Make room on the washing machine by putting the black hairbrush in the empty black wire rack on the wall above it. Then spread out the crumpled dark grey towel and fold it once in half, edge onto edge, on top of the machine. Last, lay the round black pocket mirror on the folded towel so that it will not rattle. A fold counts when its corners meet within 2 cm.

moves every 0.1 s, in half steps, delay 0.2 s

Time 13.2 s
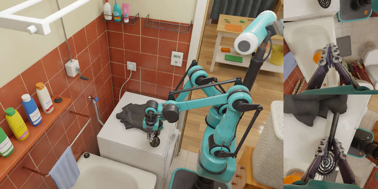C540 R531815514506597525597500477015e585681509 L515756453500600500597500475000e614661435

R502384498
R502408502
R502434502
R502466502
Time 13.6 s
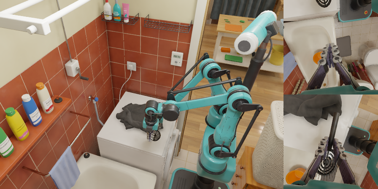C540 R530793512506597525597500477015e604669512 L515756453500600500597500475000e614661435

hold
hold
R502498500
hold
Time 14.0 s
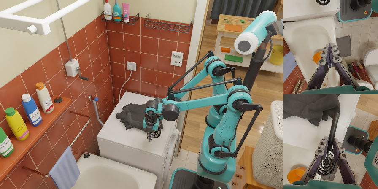C540 R531788512506597525597500477015e607668513 L515756453500600500597500475000e614661435

hold
R502494500e500492500 L502492500e500492500
R502480500e500480500 L502480500e500480500
R502464500e500464500 L502462500e500464500
R502448502e504452501 L504448499e504454499
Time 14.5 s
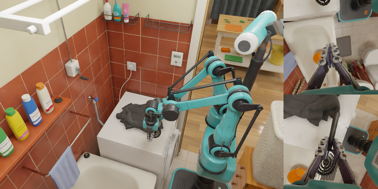C540 R531788512506597525597500477015e607667513 L515756453500600500597500475000e614660435

R502438502e509446503 L504438499e506448499
R502440502e506444501 L504440501e504448499
R504442499e504446501 L504444501e502448500
R504450499e500448500 L502450502e500448500
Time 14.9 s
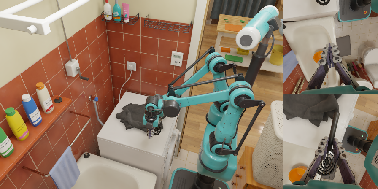C540 R530780512506597525597500477015e608660513 L515748453500600500597500475000e614654435

R502448500e502448500 L502448500e500448500
R502450500e500448500 L502448500e500448500
R502450500e498448500 L502450500e500448500
R502450500e498448500 L504452499e500448500
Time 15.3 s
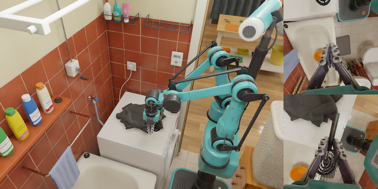C540 R531770512506597525597500477015e609651513 L515739453500600500597500475000e614645435

R502450500e500448500 L504450499e500448500
R502448500e500448500 L504448499e500448500
R504454499e496450499 L502454500e498448500
R504466499e492456499 L502466500e494452501
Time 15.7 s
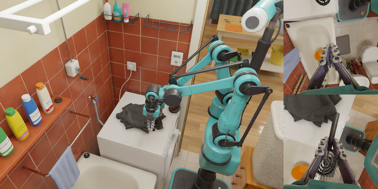C540 R530762512506597525597500477015e608642513 L515730453500600500597500475000e614636435

hold
hold
hold
hold
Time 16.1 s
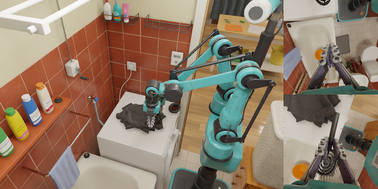C540 R531755512506597525597500477015e607635513 L515723453500600500597500475000e614628435

hold
hold
R503488506500498500500
R502474514502494498500
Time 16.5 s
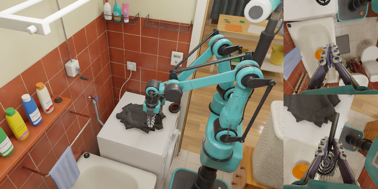C540 R531755512506597525597500477015e607635513 L515723453500600500597500475000e614627435

R505450528501488496500
R506430537503482495500
R508408549505476493500
R507394558507472493500
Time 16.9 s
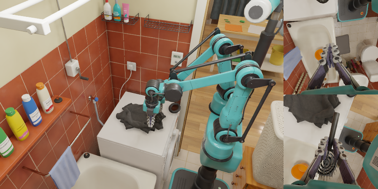C540 R530750515506596526598499482015e612632515 L515723453500600500597500475000e614627435

R508386562507470491500
R508384563507468491500
R508382563507468491500
R509382565507468491500
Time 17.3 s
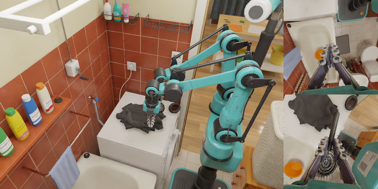C540 R531734523506596529600495495015e621630517 L515723453500600500597500475000e614627435

R508380563507468491500
R506382564508468489500
R506382564509468490500
R506382564509468490500
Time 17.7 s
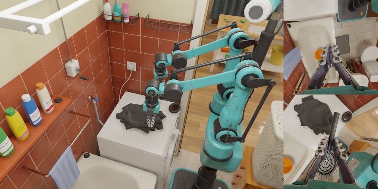C540 R532714534506594532598489514015e631628519 L515723453500600500597500475000e614627435

R508380563507468491500
R508380563507468491500
R506380564507470491500
R506382564509470490500
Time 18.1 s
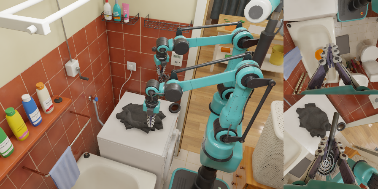C540 R533694545504593537593483532015e637628520 L515723453500600500597500475000e614627435

R507382566509468490500
R506382564509468490500
R506380564509468490500
R506380564509468490500
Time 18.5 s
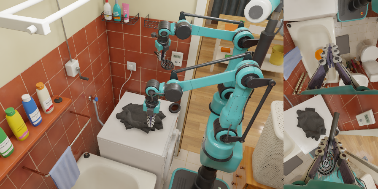C540 R534671557502591541584476549015e637628520 L515723453500600500597500475000e614627435

R506380564509468490500
R506382564507468491500
R509386567507470491500
R512394573509470490500
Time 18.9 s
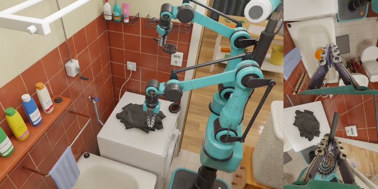C540 R534650568499590544571470563015e631628522 L515723453500600500597500475000e614627435

R518414582509470490500
R525434593509470490500
R534458606507472491500
R540476617507472491500
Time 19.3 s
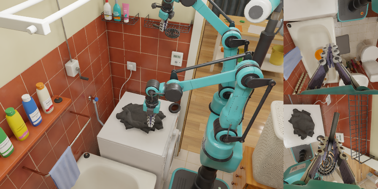C540 R536634579497589546559465572015e623629525 L515723453500600500597500475000e614627435

R545488624507474493500
R547494624507474493500
R543496615507476493500
R539496601507480493500
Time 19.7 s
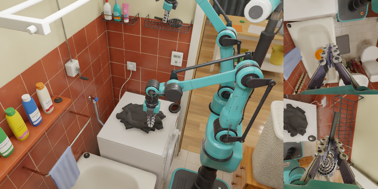C540 R541629598493588548544460580015e620631530 L515723453500600500597500475000e614627435

R529498576505484495500
R521498553504490497500
R512500526502494498500
hold
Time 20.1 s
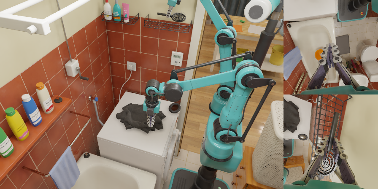C540 R548628616490586549532456584015e620631535 L515723453500600500597500475000e614627435

hold
hold
hold
R504500499
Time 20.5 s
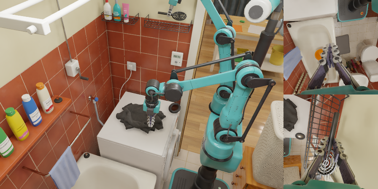C540 R549628619490586550529455584015e620632537 L515723453500600500597500475000e614627435

R504502499
R502508502498500500500
R503520504494500503500
R503532508490500504500
R506546511487500504500
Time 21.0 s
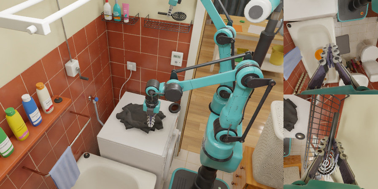C540 R549629620490587549530456585015e621631536 L515723453500600500597500475000e614627435

R507554515485500505500
R504556513483500507500
R504552512485500507500
R503544508488500504500
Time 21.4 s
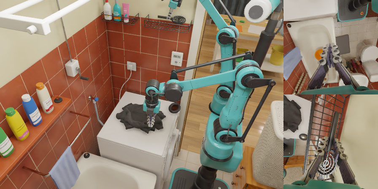C540 R549638622487590541531464588015e624631535 L515723453500600500597500475000e614627435

R505534503
R504524499
R504516497
R504508497500500500517
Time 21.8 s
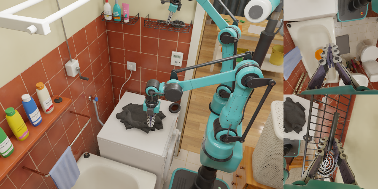C540 R549644624485592537532469590015e626630535 L515723453500600500597500475000e614627435

hold
hold
hold
hold
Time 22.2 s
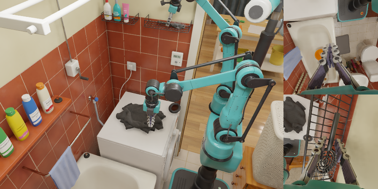C540 R549646624485592537531469590032e627630534 L515723453500600500597500475000e614627435

hold
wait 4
R501492492502500500500
R500480486506500499500
R496460478510500496500
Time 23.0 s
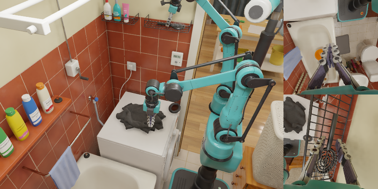C540 R549645624485592537531469590032e627630534 L515723453500600500597500475000e614627435

R493444469513502496500
R486434454513506496500 L504502501
R479436436512510496500 L503502504
R474446417506520499500 L503504506
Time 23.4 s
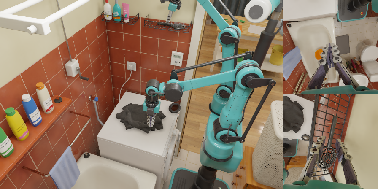C540 R548638620487590542531464588032e625630534 L515723453500600500597500475000e614627435

R470462402500528502500 L503506508
R465478386495536507500 L504508512
R462492381489540508500 L504510513
R465508384487542508500 L505512519
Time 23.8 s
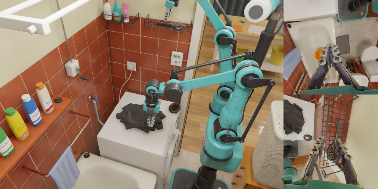C540 R543630606493589546541461582032e619631534 L515724454500600500597500475000e613627435

R471528397485544509496 L507516527
R481558420486544510500 L509520541500502500500
R491582443486546510492 L512526551
R502608463486544510500 L514530563
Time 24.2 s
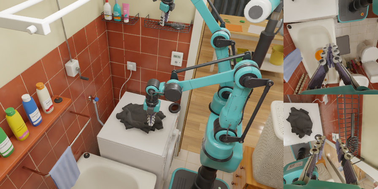C540 R536633586500592540565469570028e614632530 L515727459500600500597500475000e612627436

R509622478484544511497 L515534568502502500500
R510632486484544511500 L512536571502504500500
R512634488483544509497 L514538573
R512632488485544509500 L514538573500504500500
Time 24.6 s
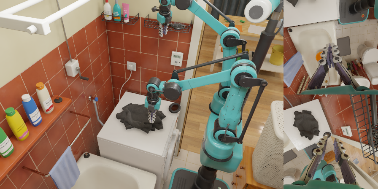C540 R536649581504594533581478555021e624629526 L517731469500600500597500474000e609627437

R512632488485544509496 L514538573
R512632488486544510500 L514536571500504500500
R513632490486544510497 L514536571
R512632488485544509500 L514538571502504500500
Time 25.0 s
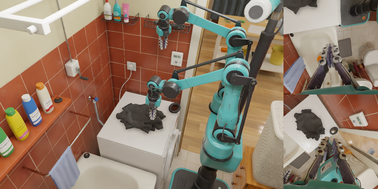C540 R538675579506597523594487530013e632628524 L519739483500600499596500472000e601628441

R510630488485544509500 L514538573
R510632488485544509500 L514538573502504500500
R510632488486544510496 L514536573
R510632488486544510500 L514536573502504500500
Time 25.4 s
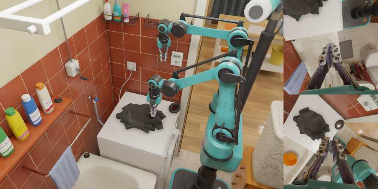C540 R539698578506599513600494505010e633628524 L521745496500600499595500470000e595630447

R510630488487542510495 L514538571
R511630494487540508500 L514538573
R512628500489534506500 L514538573500502500500
R512628510491526506500 L514538575
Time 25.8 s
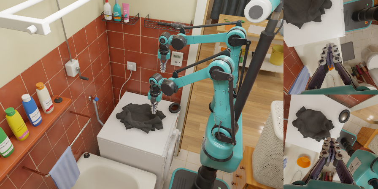C540 R541718576502600506599499483000e631628525 L523751507500600500595500468000e590632452

R513626520495518505500 L514540575
R515626530496510503500 L515540577502502500500
R516624536 L515540577
R514614536 L514536571
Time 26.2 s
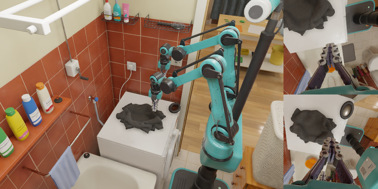C540 R542741579500600500595500468000e623630530 L525757520500600499595500467000e585635461

R512600535 L512532561
R510574525 L509524545
R509550517 L507516531
R505526507 L505510515
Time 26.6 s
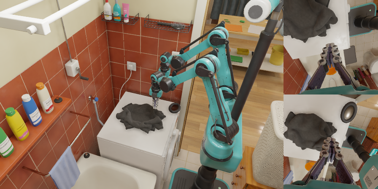C540 R544762586500600499594500467000e610636541 L527764533500600499594500467000e581641471

hold
hold
R502500498
hold
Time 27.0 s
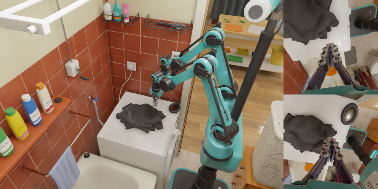C540 R545765587500600500594500467000e608637543 L527765535500600500594500467000e580642473

hold
R502500498
hold
L499500496
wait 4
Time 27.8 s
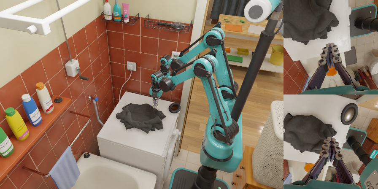C540 R545765587500600500594500467000e608637543 L527765535500600500594500467000e580642473

R502502498 L502502498
R502510498e500510500 L502510498e500510500
R502522498e500522500 L502520498e500522500
R502534498e500536500 L502534500e502536500
R502546500e500546500 L502546500e500546500
R502556498e496552503 L502558500e499552504
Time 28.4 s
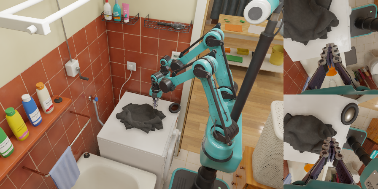C540 R545767587500600500594500467000e608639543 L527767535500600500594500467000e580643473

R502562498e493554505 L502562498e495554505
R502558498e494552503 L502558498e497552505
R502550498e498550500 L502550498e500548500
R502548498e500550500 L504548497e502548500
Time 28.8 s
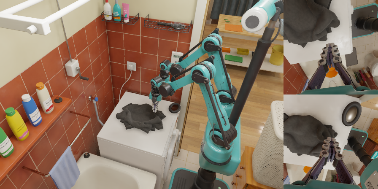C540 R545777587500600500594500467000e607647544 L527777535500600500594500467000e579652474

R502550498e500550500 L504550497e500550500
R502550500e500550500 L502550498e500550500
R502548500e500550500 L500548498e500550500
R502550500e502550498 L500550498e500552500
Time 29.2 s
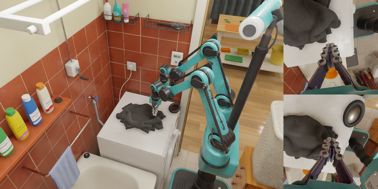C540 R545785587500600500594500467000e607655544 L527786535500600500594500467000e579660474

R502550498e500550498 L502550498e502550500
R502548498e500550500 L502550498e500548500
R502546498e502548498 L502548498e502548500
R502548498e502550498 L502550498e502550500
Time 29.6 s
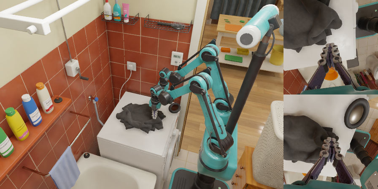C540 R545794587500600500594500467000e607664544 L527794535500600500594500467000e579669474

R502548498e502550498 L502548498e502550498
R502550498e500550498 L502548500e502550500
R502548498e500550498 L502548500e502550500
R502550498e500552500 L502550498e502550500
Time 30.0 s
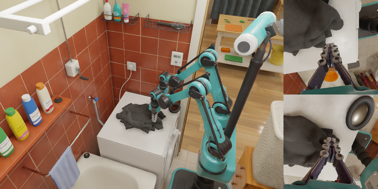C540 R545803587500600500594500467000e607674544 L527803535500600500594500467000e579679474

R502552498e500552500 L502552498e500552500
R500552500e498552500 L502552498e500552500
R500552500e500552500 L502552498e500552500
R502546500e504550497 L502546498e504550497
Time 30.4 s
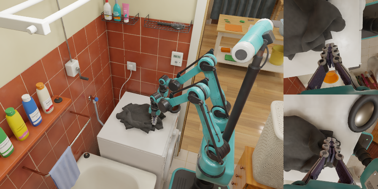C540 R545811587500600500594500467000e607681544 L527811535500600500594500467000e579686474

R502536498e509546492 L502536498e505544493
R502524498e507532493 L502524500e505532495
R502512498
hold
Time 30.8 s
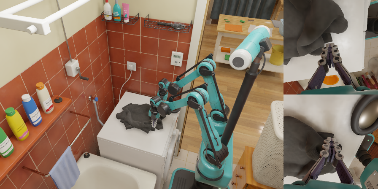C540 R545818587500600500594500467000e607690543 L527818535500600500594500467000e580694473

hold
R503516504 L500516502
R501530508502500500500 L501530506
R502548514 L502548510500500502500
R502556514 L502558512
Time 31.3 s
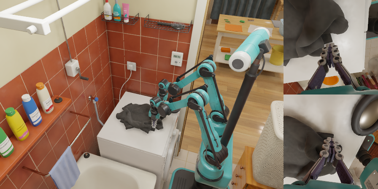C540 R545820587500600500594500467000e608692543 L527820535500600500594500467000e580697473

R504550510 L501552508
R503536504 L501538504
R502520500
L502508498
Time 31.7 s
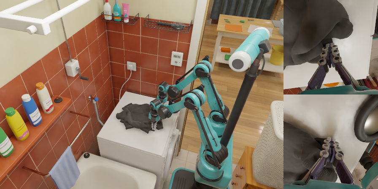C540 R545828589500600500594500467000e602696548 L527828537499600500594501467000e577701478

hold
hold
hold
hold
